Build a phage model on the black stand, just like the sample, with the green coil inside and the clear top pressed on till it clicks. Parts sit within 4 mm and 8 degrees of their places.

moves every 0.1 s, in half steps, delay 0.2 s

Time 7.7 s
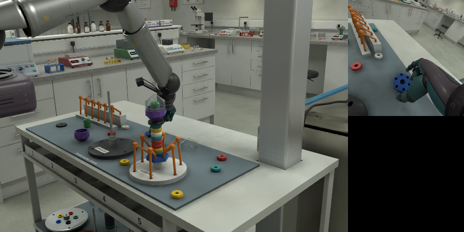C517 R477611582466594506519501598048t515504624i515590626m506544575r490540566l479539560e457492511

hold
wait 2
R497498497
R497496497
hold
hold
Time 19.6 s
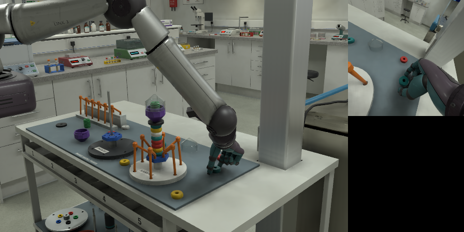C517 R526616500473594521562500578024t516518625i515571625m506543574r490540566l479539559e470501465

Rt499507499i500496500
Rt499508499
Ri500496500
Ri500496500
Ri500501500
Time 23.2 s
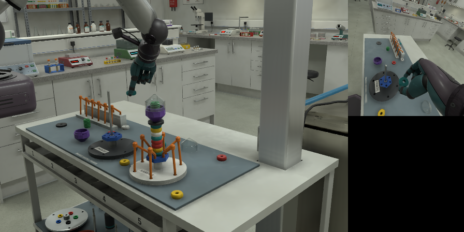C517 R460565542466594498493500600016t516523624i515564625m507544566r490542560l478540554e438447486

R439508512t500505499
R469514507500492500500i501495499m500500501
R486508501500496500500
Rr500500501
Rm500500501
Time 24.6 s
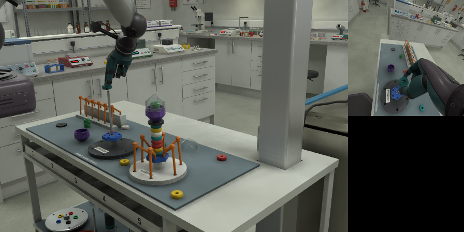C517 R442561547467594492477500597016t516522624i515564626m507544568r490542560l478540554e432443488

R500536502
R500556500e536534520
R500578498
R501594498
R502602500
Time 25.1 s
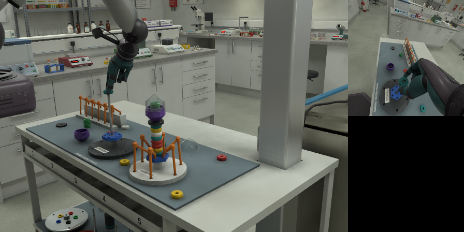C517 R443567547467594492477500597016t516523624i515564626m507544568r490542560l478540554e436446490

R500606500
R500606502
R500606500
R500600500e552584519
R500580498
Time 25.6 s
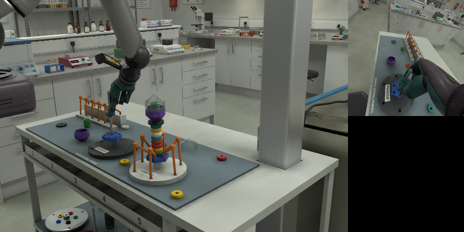C517 R443587548466594492477500597016t516523624i515564626m507544568r490542560l478540554e448460494

R500558498
R500532498
hold
hold
hold
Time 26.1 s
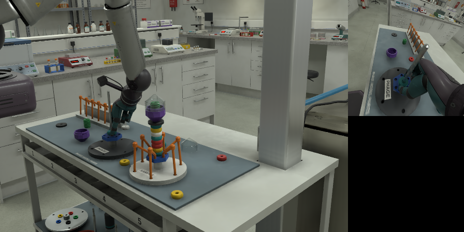C517 R443602548467594492477500597017t517522624i516564626m507544568r490542560l478540554e456473496

Rt499504500i500496499
R499500496t500501500i500499500
Rt500499500i500501500
R499498496t500497500i500504500
R500496498t499495500i500506500
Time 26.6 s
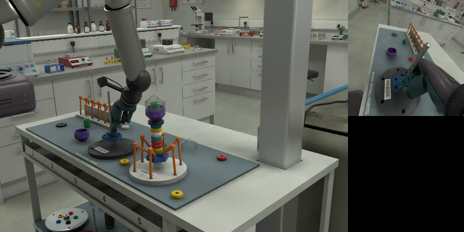C517 R443602548467594492477500597017t517522625i516564625m507544568r490542560l478540554e456473496

R506490499t498492500i499513500m500500502r500500502l500500502
R526470506t498494500i499512500m500499503r500498503l501498503
R552446510t499501500i500505500m500500505r500498503
R572424501500504500500r500499503l500499502
R586414488500508500500t499503500i500498500l500500502
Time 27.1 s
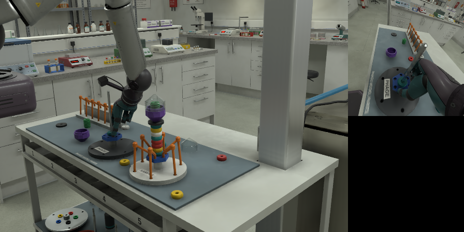C517 R444601548467594492477500597031t516514625i515576625m507543570r490541562l479540556e456472496

R599428466500514500500m500500501r500500502
R614450451500518500500
R627472437500522500500l500500501e517506467
R633484429500524500500
R629488420500526500500m500500501
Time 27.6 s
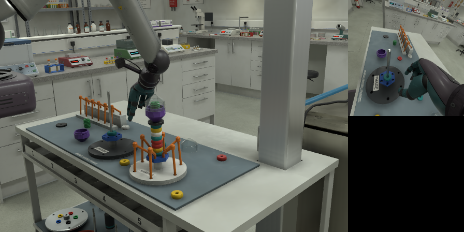C517 R461587546467594494483500598027t515517625i515576626m507543574r490540566l479539559e452464492

R623490411500526500500
R611490396500526500500
R600492384500528500500
R583492372500528500500e516512437
R568490363500528500500
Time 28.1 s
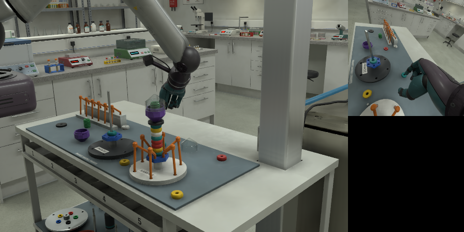C517 R487584530466594500500500600027t515517625i515576625m507543574r490540566l479539560e457468484

R552488356500528500500
R537486352500526500500
R519486347500526500500
R503490347500524500500
R488498347498522500500e487490429
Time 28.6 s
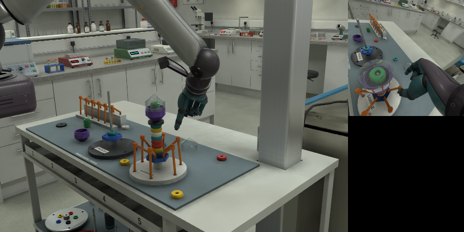C517 R501583504466594507519500598027t515517625i515576625m507543575r490540566l479539560e459469470

R479514349498520500500e492500430
R478544363498518500500e505524433
R481576383500516500500e517552434
R487610419500512500500
R490628449
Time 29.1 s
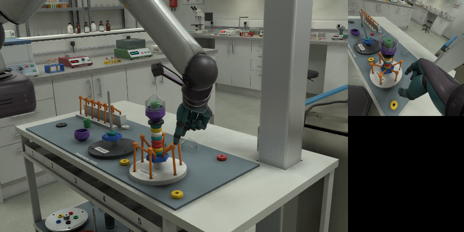C517 R500584474468594511534500594027t515517625i515576625m507543575r490540566l479539560e457468455

R492624475
R495604489
R497568497
hold
R498512499500502498500
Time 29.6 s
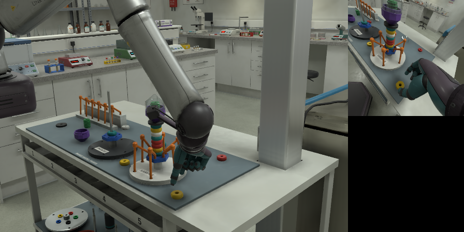C517 R498606463468594513538500592027t515517625i515576625m507543575r490540566l479539560e463485446

hold
hold
hold
hold
R496498501
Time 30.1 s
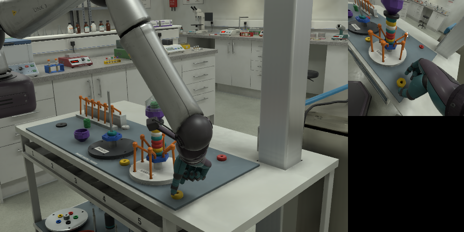C517 R498611463468594513539500592027t515517625i515576625m507543575r490540566l479539560e464488445

R495498503
hold
hold
R496498501
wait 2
R494512499t500504500i500497500m500500499
R489526498t500507499i500494499m500500497r500500498l501501498
R490534500t500503500i500497500m499500500r499500500l500501500
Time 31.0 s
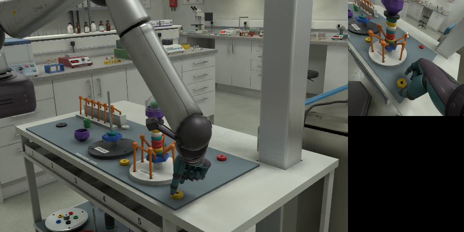C517 R498611463468594513539500592027t515517625i515576625m507543575r490540566l479539560e464488445

R494532499t500499500i500501500m500500501r500500501
R496522501l500500501
R498512500
hold
hold
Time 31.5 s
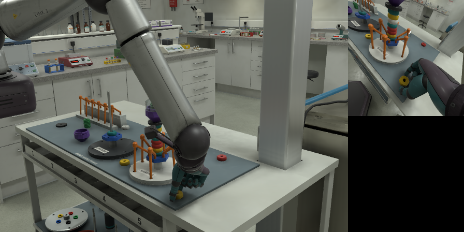C517 R497616463468594513539500592023t515520624i515573625m506543574r490540566l479539559e465492444

hold
R496500501t499505500i500496500
hold
Ri500495500
R496500501t499506500i500495500
hold
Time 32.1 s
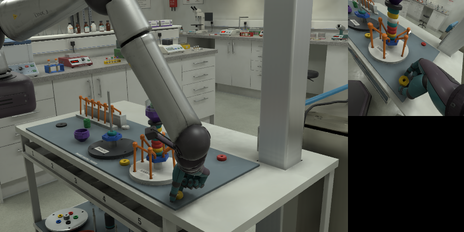C517 R497616463468594513539501592021t516521625i515570625m507543574r490540566l479539560e465493444

Rt499507499i500495500
Rt499508499i500495500
R497498503t499505499i500498500
Rt500509498i501495498m500500498r500500498l500500498
R494496501m500500497r500500497
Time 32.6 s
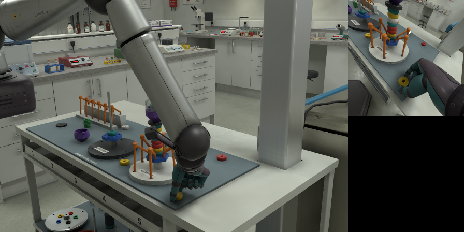C517 R497616463468594513539501592017t516523625i515566626m507543574r490540566l479539560e465492444

R496482501i500493499m500500497r500500497l501500497
R496462499t500506499i500494499m500500497r500500497e494468510
R496426501m500500497l500501498e485438516
R494394501r500501498e476414520
R497370505e464396523
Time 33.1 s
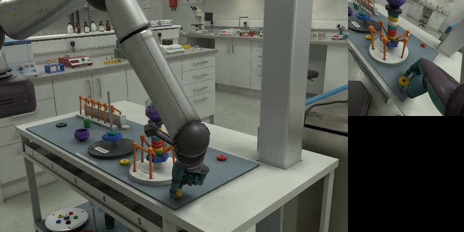C517 R497613463468594513539500592015t515525625i515567626m507544570r490540562l479539556e465491444

R495358505e456392525
R493354506500498500500
R488352509
R477352516500496502500
R468354528500496502500t500507499i501493498l500500499
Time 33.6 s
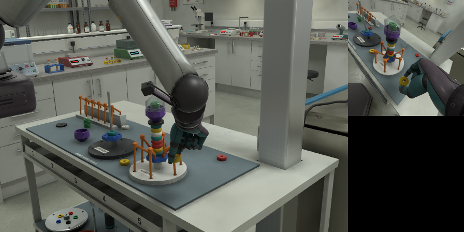C517 R497588464469594513539500592016t515524625i515567626m507544568r491541561l479540555e458471448

R449368545500492502500i501492498m500500499r499501499
R433390563500490500500t500508499
R414424580500488500500m500501498r500501498
R403458593500486502500l501500499e435438548
R397480602500484502500e446452548
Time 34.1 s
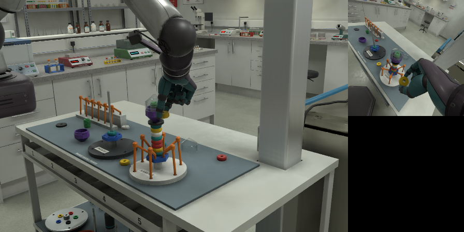C517 R489562471468594512535500594016t515524625i515566625m507544568r490542560l478540554e444451455

R399492610500484502500
R404492617500484500500t500507499i501494499
R409492620500484500500m500499501r500500501
R414490623500484500500l500500501
R417490626502484500500
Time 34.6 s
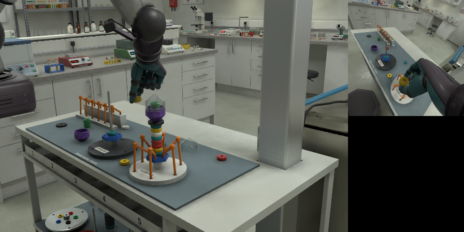C517 R470558492467594508525501597016t515524625i515566626m507544566r490542559l479540554e432441464

R422492629502484500500t500506499
R426494632502484500500
R433494635500484500500
R438494638500484500500
R442498639500486500500
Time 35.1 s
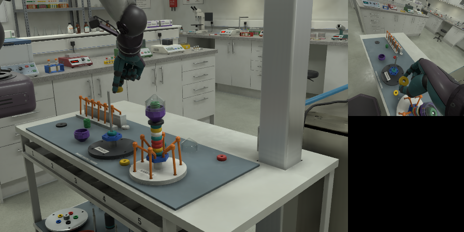C517 R454557518466594504514500599016t515524625i515567626m507544567r490542560l479540554e425436472

R447502634502486500500
R458516609502488500500
R469528577
R481528541
R490518519
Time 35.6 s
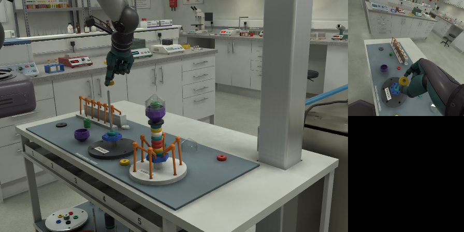C517 R444558543466594501504501600016t515524625i515567626m507544567r490542560l479540554e426438481

R495506505
Re500502508
hold
hold
hold
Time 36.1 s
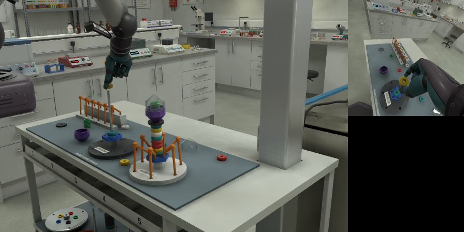C517 R443561547466594501504500600016t515524625i515567626m507544567r490542560l479540554e429440484

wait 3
R501500496
hold
hold
R501498496
hold
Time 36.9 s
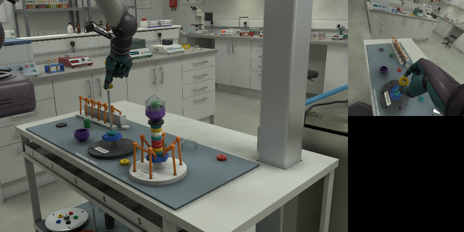C517 R443561547466594501504500600016t515524625i515567626m507544567r490542560l479540554e429440485

hold
hold
R498504499496500501500
R496510499492500500500
R496522499
R495536497494498499500
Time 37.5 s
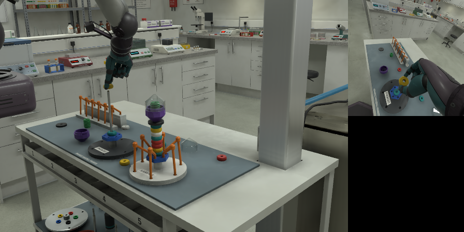C517 R443561547466594500504501600016t515524625i515567626m507544567r490542560l479540554e429440485

R497564497
R498590499
R500612498
R501622498
R499624496e593598511
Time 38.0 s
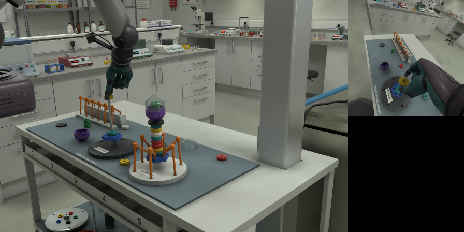C517 R443572547466594496503505600016t515524625i515567626m507544567r490542560l479540554e435445488

R497618497e586600506
R495598497e566586503
R495572497i501493498e549568499
R497542497t500507498i501492498e528540497
Ri501493498
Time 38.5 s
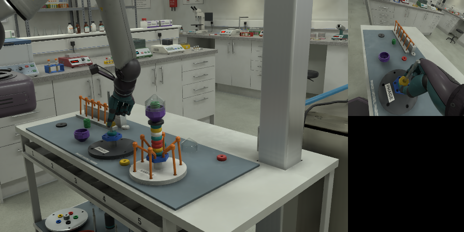C517 R443595547466594496503505600016t515525625i515567626m507544567r490542560l479540554e452463490

hold
Rt501505499
Ri501493499
hold
Rt500503500i500497500
R498498499t499500500i500500499
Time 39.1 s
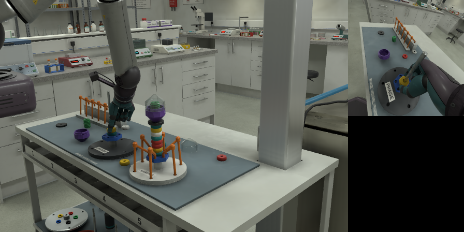C517 R442599547466594497503505600015t515525625i515567625m507544567r490542560l479540554e456468490

R500496498t500498500i500502500
Rt500496500i500504500
R500494498t500493500i500508500m500500502r500499502l500500501
R500494498t500495500m500500504r500498503l500500502
R510484498i500504500m499500505r500498503
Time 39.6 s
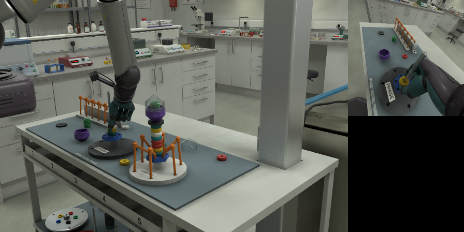C517 R442599547466594497503505600019t515523625i515570626m507544567r490542560l479540554e455468490

R530468497m499500504r500499503l500500502
R554446495500504500500m500500503
R574428491500508500500r500500502l500500502
R590436481502514500500
R608466468502520500500l501499502
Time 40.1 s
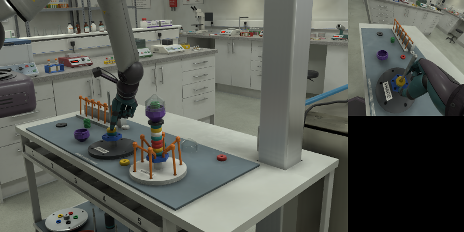C517 R446595546466594497503505600027t514518625i515576626m506543573r491540564l478540557e453464490

R622502459502526500500e522520480
R627526454502528501500
R629538453502528501500
R627542454502528500500
R627542454501530498500
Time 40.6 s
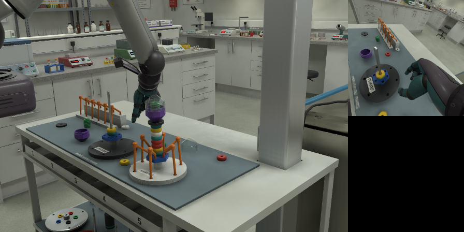C517 R467589541466594502517504599027t514518625i515576626m507543574r491540566l479539560e452462487

R627540454501530498500
R629540455501530498500
R630542457501530498500e536572487
R628544458502530500500
R628544458502530500500
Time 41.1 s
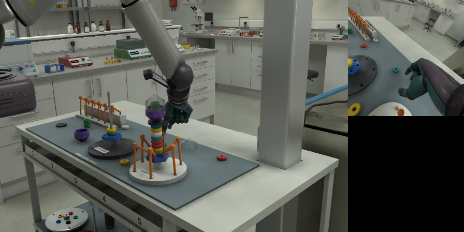C517 R493597533467594510536503593027t514518625i515576626m507543574r491540566l479539560e461474482

R629542455501530498500
R629540455501530498500
R618536462501528498500
R599530468501524498500
R571520477501516498500
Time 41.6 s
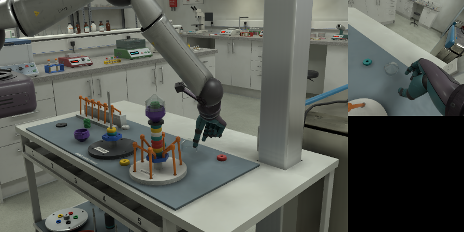C517 R519606525470594517554502584027t514518625i515576626m507543574r491540566l479539560e467490480

hold
R515504494
R502500500500502498500
hold
hold
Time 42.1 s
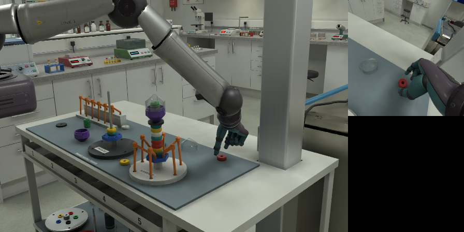C517 R533610520472594521562501578027t514518625i515576626m507543574r491540566l479539560e470501478

R500514500t500502500i500498500
R500528498t501506499i501494499m500500499r499501499l500500499
R500538498t500501500i500499500m499500500r499501500l500499500
R498534499t501500500i499500500
R498524499t500499500i500501500m500500501r500500501
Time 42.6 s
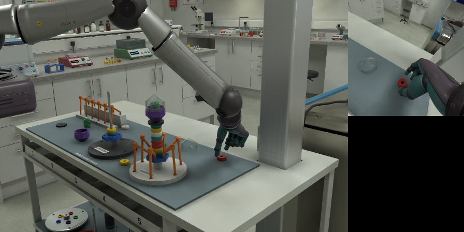C517 R533612520473594521563501578024t515520625i515574625m507543574r490540565l479539559e470503478

hold
hold
hold
Rt499505500i499496500
R496500499
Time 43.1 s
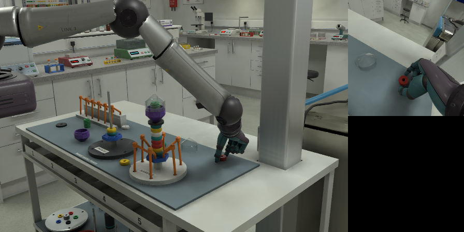C517 R534617520473594521563501578023t516520624i515574625m506543574r490540566l479539560e471507478

Ri500496500
Rt499506500i500495500
Ri500495500
Rt499506500i500495500
Rt499507499i500495500l500501500
Rt499503499i500499500
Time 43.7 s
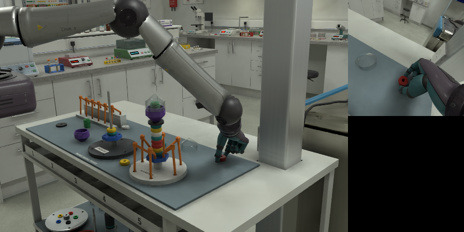C517 R534616520473594521563501578018t516523625i515568625m506543574r490540566l479539560e471507478

Rt500508498i501495499m500500499r500500499l500500499
Rt500509498i501494498m500500497r500500497l500500497
R496498501l501500497
R496484501m500500497r500500497
R496466501m500500497r500500497l501501498e496470507
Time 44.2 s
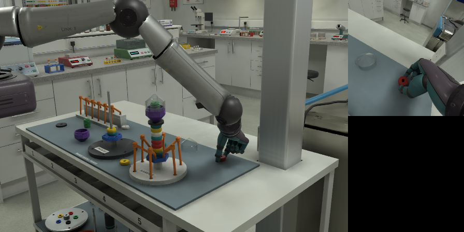C517 R534616520473594521563501578015t516524625i515566625m506543573r490540565l478539558e471507478

R487428505500498500500t500506499i500496499m500500497e491434506
R471396509500494500500r500501498l500501498e482400510
R442384516500488500500i501495499e473378508
R413390523500482500500e463372509
R386408531500478500500e459380508
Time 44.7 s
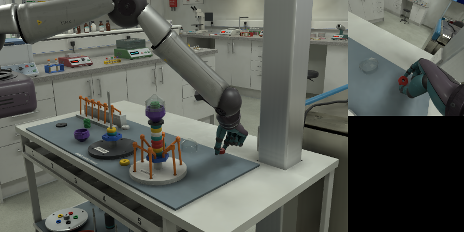C517 R532608521473594521562501578015t515525625i515567625m507543568r490540561l479540555e469498478

R371422537500474500500e453388509
R363430538500472500500e451398510
R361430539500470502500t501506499i500494499e447406512
R363432538500470502500t501507499i500493499m500501499e443410511
R363432538500472502500r500501499e441416512
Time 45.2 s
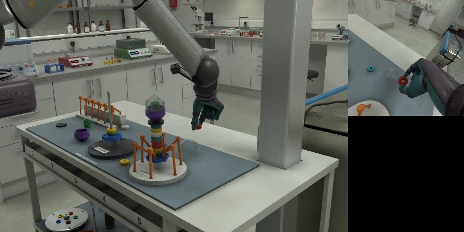C517 R512590526471594517551500586015t515525625i515567625m507543568r490541560l479541554e461474480

R364434540500472502500t501507499m500500499e439422512
R364434542500472502500m500500499l500500499e436426515
R366436542500472502500
R368436539500472500500
R366436540500472500500
